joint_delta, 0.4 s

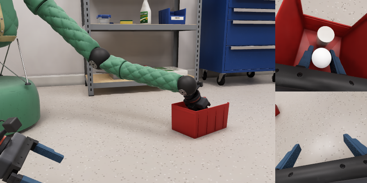R joints 9 7 8 90 52 -65 132, 816 -270 116, 61 57 -55, 61 -78 -13, 110. L joints 38 20 -25 50 -8 -72 -100, 961 508 57, 25 57 -78, 91 -40 0, 39. Torso joints 154. Camera 1250 -624 426, -49 85 -21, 87 50 -1

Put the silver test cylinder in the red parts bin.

L501498498490498508503527
